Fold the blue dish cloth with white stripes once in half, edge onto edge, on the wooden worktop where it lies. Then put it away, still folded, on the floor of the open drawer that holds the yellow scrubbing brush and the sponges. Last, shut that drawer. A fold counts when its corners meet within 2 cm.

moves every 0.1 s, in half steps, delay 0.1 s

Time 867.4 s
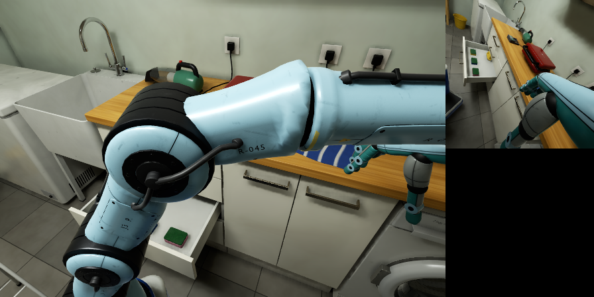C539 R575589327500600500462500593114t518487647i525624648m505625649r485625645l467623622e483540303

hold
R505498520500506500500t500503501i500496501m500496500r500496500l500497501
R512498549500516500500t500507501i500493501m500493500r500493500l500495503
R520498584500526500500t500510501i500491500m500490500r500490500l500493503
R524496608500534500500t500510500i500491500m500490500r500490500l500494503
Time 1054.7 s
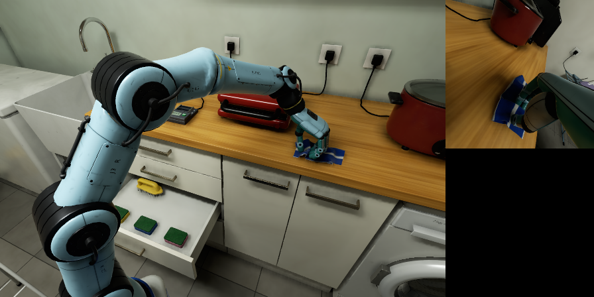C539 R570625406500600500594500467013t517539649i525571650m505569650r485569645l467575630e463541340

Rt500508499i500494500m500494500r500494500l500494500
Rt500507499i500494499m500494499r500494499l501494500
R500508500t500506500i500493500m500494500r500494499l501494500
Rt500501500i500494500m500494500r500495500l500494500
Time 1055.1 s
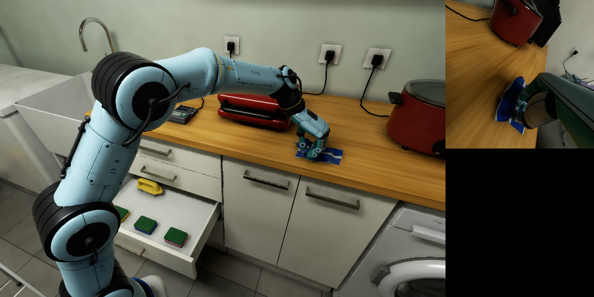C539 R570625406500600500594500467001t518545649i525565650m505562650r485561645l467567630e463541340

Rt500501499i500492498m500495499l500494500
R499508498t500510497
Rt501517495i499491497m500496497
Rt502523493i499489496m501495497
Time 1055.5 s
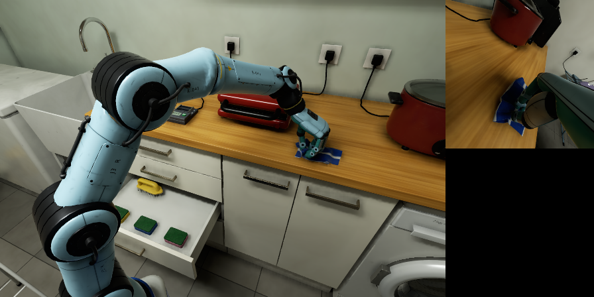C539 R571625405500600500594500467000t518544649i525562650m504559650r485557645l467560630e463541340

hold
R500506500
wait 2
R502490499
R504474498
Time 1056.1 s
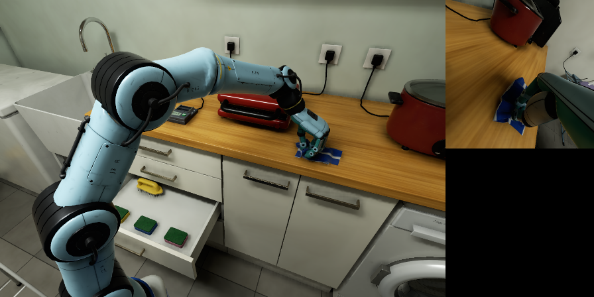C539 R570625405500600500594500467000t519545649i526563650m505560650r485557645l467560630e463541340

R507452497501500502500
R514438496501496502500
R523428493502492504500
R529422491502488504500
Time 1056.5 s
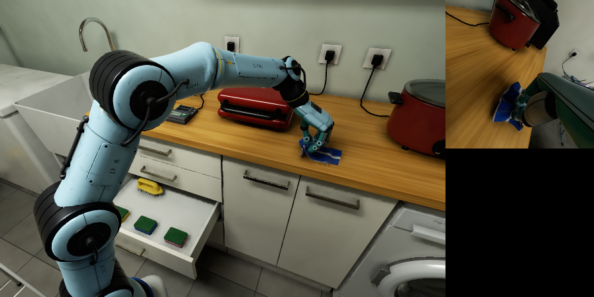C539 R572616405499600500595501469000t519546649i526563650m505560650r485557645l467560630e463540339

R534416488502482504500
R536416487500478504500
R537420485501472506500
R538422487501466506500
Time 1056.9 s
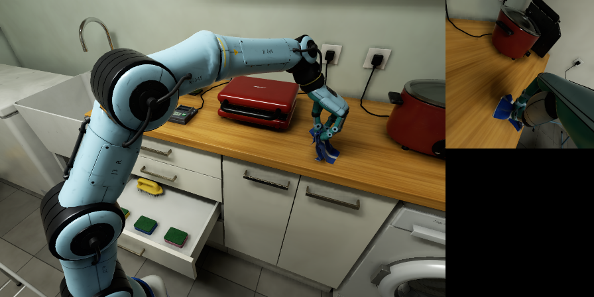C539 R578602403496600500598504480000t519546649i526563650m505560650r485557645l467560630e465539337

R540426486503462505500
R536432487502464504500
R524456491501476502500
R511476495
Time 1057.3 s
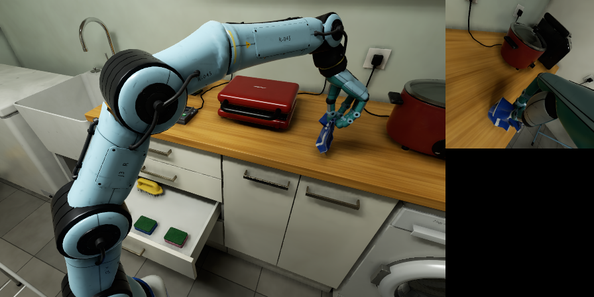C539 R584590400493600500600507501000t519546649i526563650m505560650r485557645l467560630e468539335

R502494499500496500500
hold
hold
hold
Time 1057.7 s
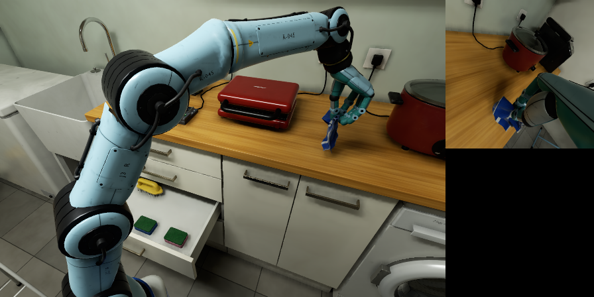C539 R585590400493600499600507502000t519546649i526563650m505560650r485557645l467560630e469539335

hold
hold
hold
hold
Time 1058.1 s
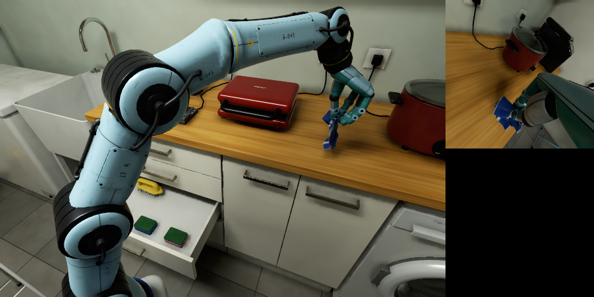C539 R585590400493600500600507502000t519546649i526563650m505560650r485557645l467560630e469539335

R475498485500486500500
R451498470500470500500
R429494456502458499500
R425494454502454499500
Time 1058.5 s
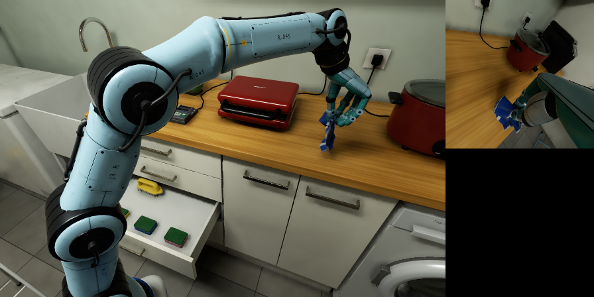C539 R578589397493600498598507516000t519546649i526563650m505560650r485557645l467560630e462535329

R422496453502454499500
R422496453502454499500
R422498453502454499500
R423496454500454500500
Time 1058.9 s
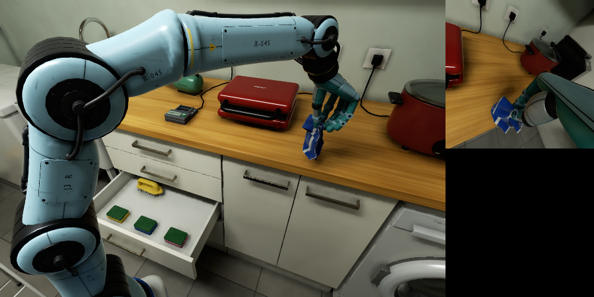C539 R565589388495600497590506543000t519546649i526563650m505560650r485557645l467560630e448530318

R425496458500454500500
R425500462500454500500
R427504472500454500500
R429506480500454500500
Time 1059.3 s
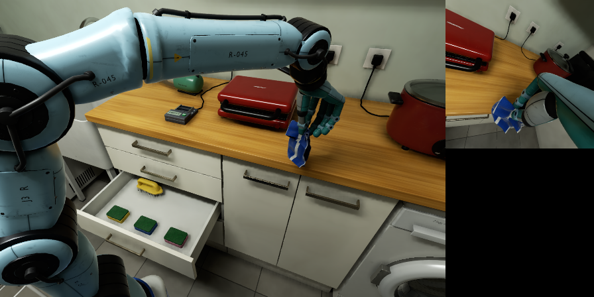C539 R552589382497600496575505566000t519546649i526563650m505560650r485557645l467560630e437528311

R431510490500454500500
R434512496500454500500
R436514499502454499500
R436516501500454500500
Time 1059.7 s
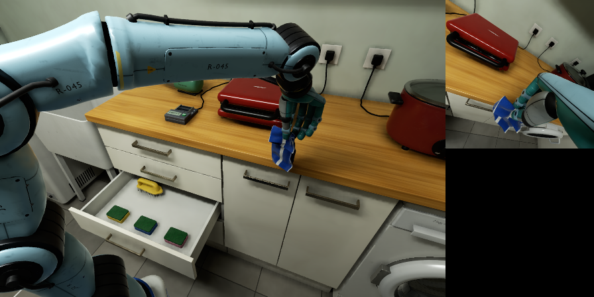C539 R540591381499600495555504584000t519546649i526563650m505560650r485557645l467560630e430528307

R435516502500454500500
R435516504500454500500
R435516504500452500500
R435516504500452500500
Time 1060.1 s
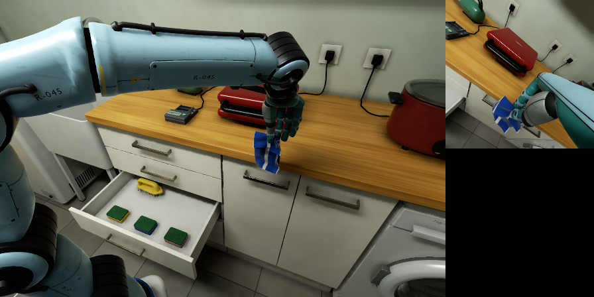C539 R529594381502600495530504595000t519546649i526563650m505560650r485557645l467560630e426528305

R434522505500454500500
R428528507500454500500
R422542513500454500500
R414556519502454499500
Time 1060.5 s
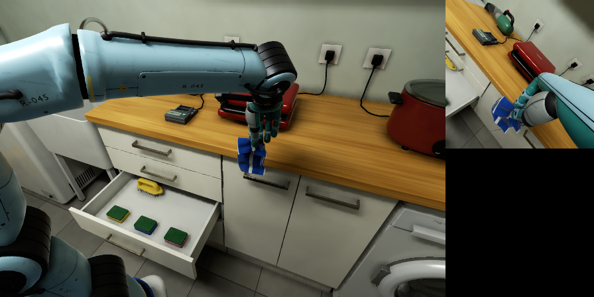C539 R517599382505600496502504600000t519546649i526563650m505560650r485557645l467560630e423528304

R408570526503456501500
R406582531503458501500
R405588534503460501500
R404590536502460499500
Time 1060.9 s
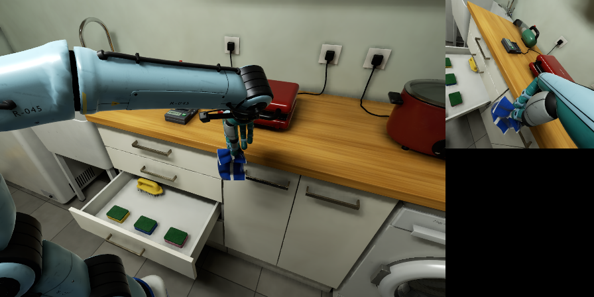C539 R502612387506600499477502597000t519546649i526563650m505560650r485557645l467560630e420529302

R403590534504460498500
R403592534504460498500
R403592534504462500500
R404592536504462500500
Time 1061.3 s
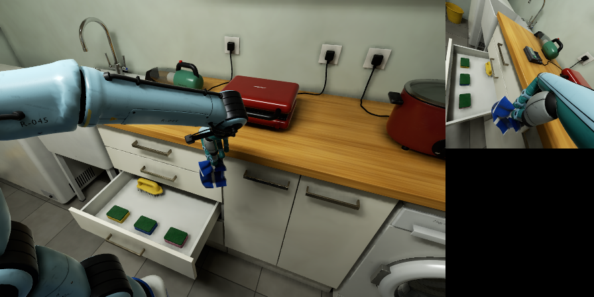C539 R485627393508600502455502589000t519546649i526563651m505560650r485557645l467560630e420531301

R404592536504462500500i498487495
R406592535504462498500
R406592535504464498500
R408592539504468498500
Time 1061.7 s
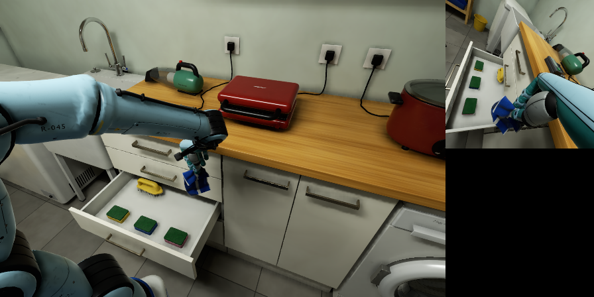C539 R469643400509599506437501577000t519547649i526563651m505560650r485557645l467560630e424533304

R407592542504472498500
R408592543504476498500
R409592545505478497500
R409592545506480499500
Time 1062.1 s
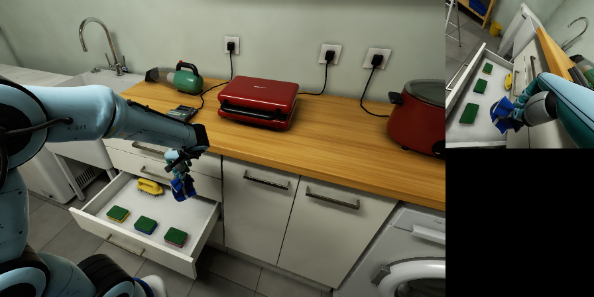C539 R454658407510599509425501567000t519547649i526564651m505560650r485557645l467560630e428535311

R409592547506480499500
R411592546506482499500e518526571
R411592546507482497500
R411594546507482497500
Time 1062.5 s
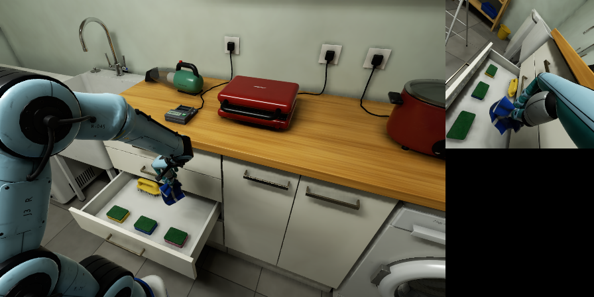C539 R439674415510599513419501558000t519547649i526564651m505560650r485557645l467560630e431540323

R410594549505482497500
R412594548506484499500
R414594547504488500500
R419590545504492500500
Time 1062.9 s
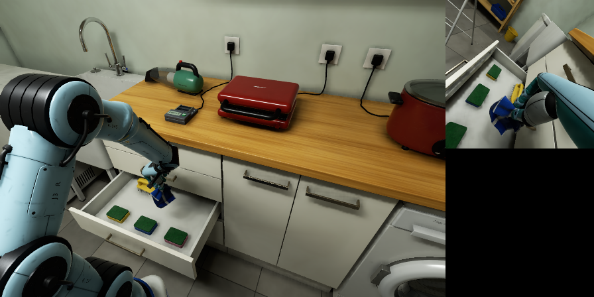C539 R424690424511598517413501550000t519547649i526564651m505560650r485557645l467560630e431548336

R431582541
R444568535
R465544523503498501500
R481522511
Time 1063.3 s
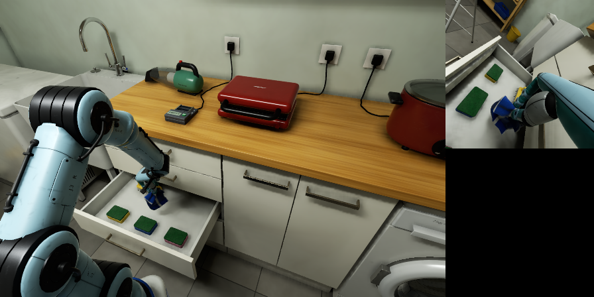C539 R414702430511598517412501548000t519547649i526564651m505560650r485557645l467560630e429557346

hold
hold
R498500501501500502500
hold
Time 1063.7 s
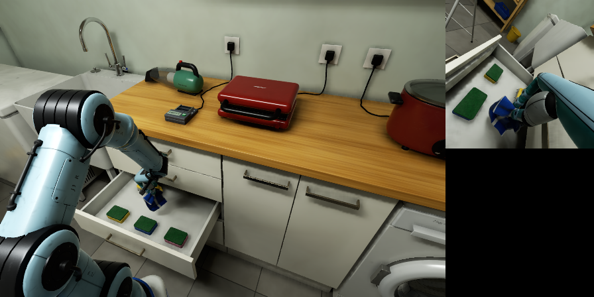C539 R413703430511598518412501548000t519547649i526564651m505560650r485557645l467560630e429558346

hold
hold
hold
hold
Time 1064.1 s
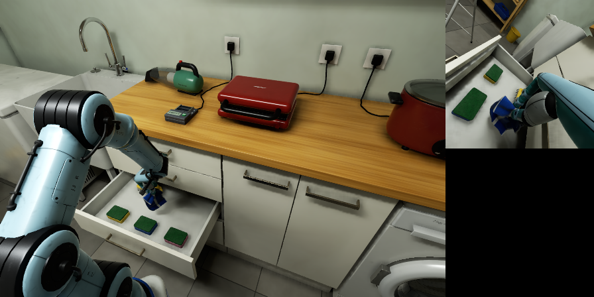C539 R413703430510598518412500548000t519547649i526564651m505560650r485557645l467560630e429558346

hold
R496502502
R474510510
R446522521
R421532533502500499500e467526533
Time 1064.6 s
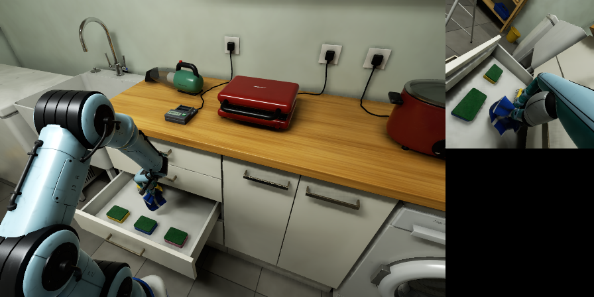C539 R411704431510598518412500548000t519547649i526564651m505560650r485557645l467560630e427559348

R409536536504500498500
R412540535
R421540530
R439544526
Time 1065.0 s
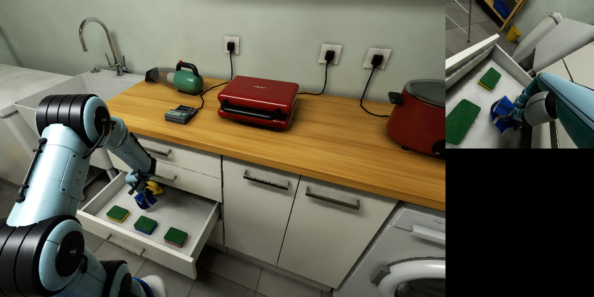C539 R396710437511598519412501548000t519547649i526564651m505560650r485557645l467560630e421565354

R457546520
R491544504
R524538491
R549530481
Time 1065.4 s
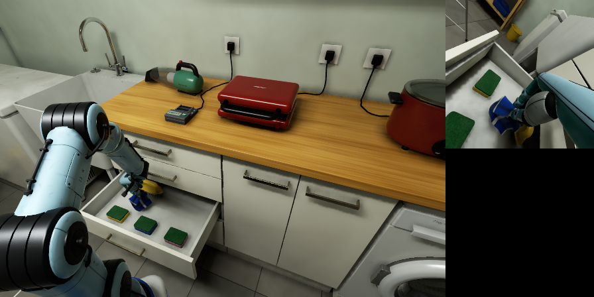C539 R390718440511597519412501548000t519547649i526564651m505560650r485557645l467560630e419571358

R560526476
R563524475e529518482
R565522474
R567522473
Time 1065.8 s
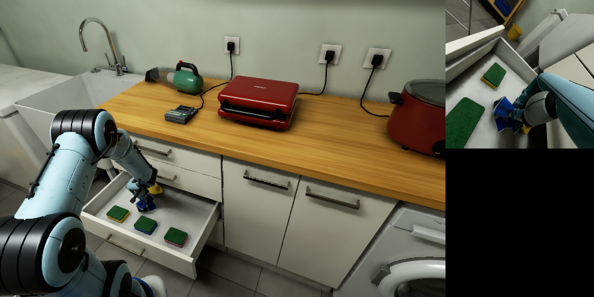C539 R400723436511597520412500548000t519547649i526564651m505560650r485557645l467560630e424575355

R567522473e529518477
R567520473e529518477
R567520473
R567520473
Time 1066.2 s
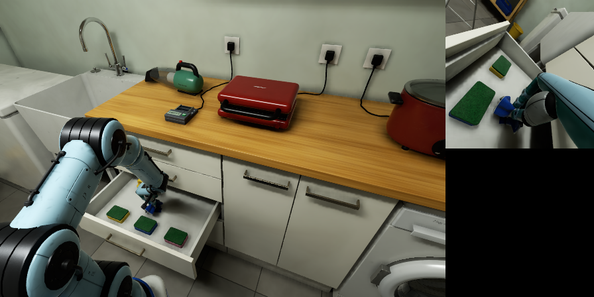C539 R412726432510597520412500548000t519547649i526564651m505560650r485557645l467560630e429578352

R567522473
R563520475
R558518477
R542512485
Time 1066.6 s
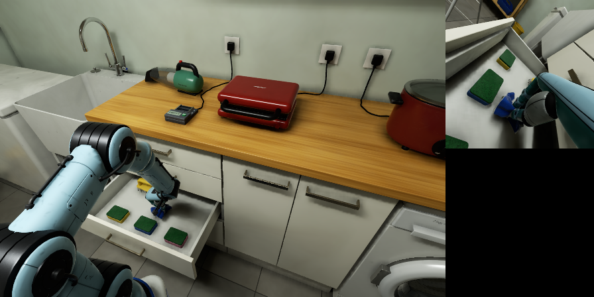C539 R423730427510597520412500548000t519547649i526564651m505560650r485557645l467560630e435580351

hold
hold
hold
hold
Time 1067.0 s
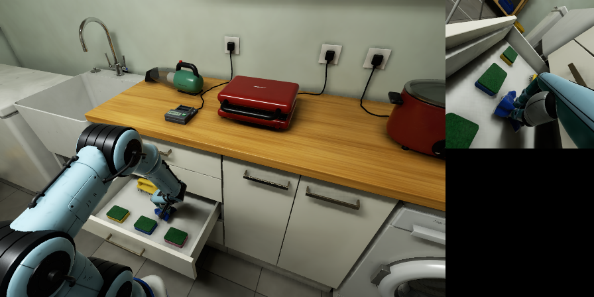C539 R427731426511597520412500548000t519547649i526564651m505560650r485557645l467560630e436580351

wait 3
R519506493498500501500
R539512488496500502500
R558518482495500503500
R564520481495500503500
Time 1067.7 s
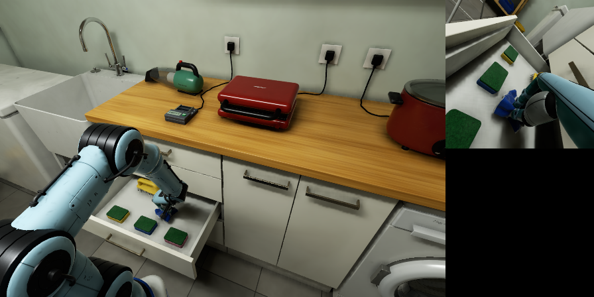C539 R431732424510598519412500548000t519547649i526564651m505560650r485557645l467560630e439581352

R568518479495500503500
R568520479493500503500
R564518481491500504500
R559518485489500505500e549506530
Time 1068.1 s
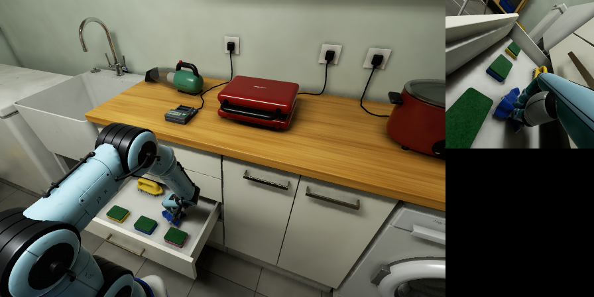C539 R442736420508599515412500548000t519547649i526564651m505560650r485557645l467560630e447583355

R556514487487500506500
R555516485487500506500
R551518487487500506500
R548522489486500504500
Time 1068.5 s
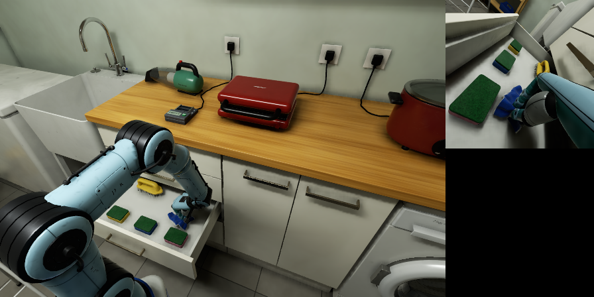C539 R452739418504600509412499548000t519547649i526564651m505560650r485557645l467560630e456585360

R532528494488500503500
R516532497491500504500
R504532498493500503500
R499530503495500503500
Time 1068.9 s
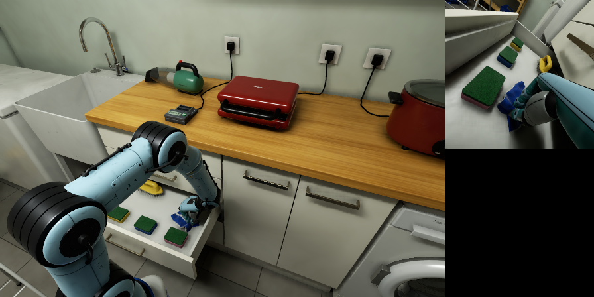C539 R457744416501600502412500548000t519547649i526564651m505560650r485557645l467560630e461589364

hold
R496510502
hold
hold
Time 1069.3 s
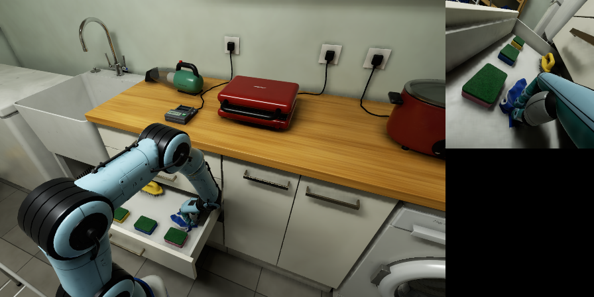C539 R456746417500600500412500548000t519547649i526564651m505560650r485557645l467560630e461591366

hold
R500500500
hold
hold
hold
R500500500
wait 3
Rt500519493i498488495m500495497r500501500
Rt500508496i499497498m500504499r499509501l499507501
Rt499489499i499514500m500516500r500518501l498519501
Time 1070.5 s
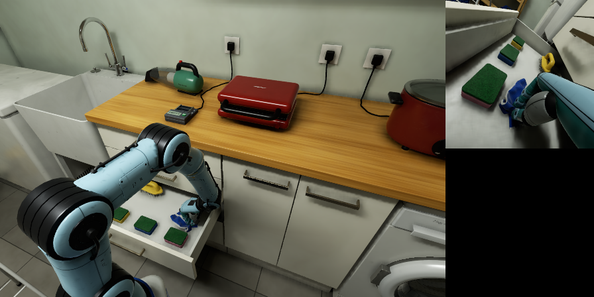C539 R456746417500600500412500548000t519547648i526565650m505561649r485560645l467562631e461591366

Rt499476500i499521500m500530502r499528500l499528500
Rt499474501i499519500m500522500r501521500l501517499
Rt499485500i500514499m500513499r501512499l502509499
Rt500496500m500505499r501505499l501506499
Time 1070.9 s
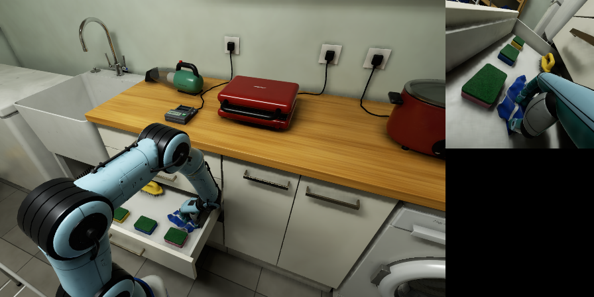C539 R456746417500600500412500548046t518523648i525586650m505588649r485587645l467586631e461591366

Ri500503499m500501499
Rm500499500
hold
R500496500
R499482498500504500500
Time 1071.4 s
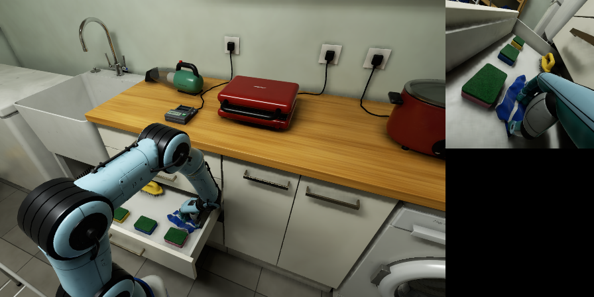C539 R456746417500600500412500548048t518523648i525589649m505589649r485589645l467592630e461591366

R500464496500508500500
R501444493500518500500
R504434489498528501500
R506432488498538501500
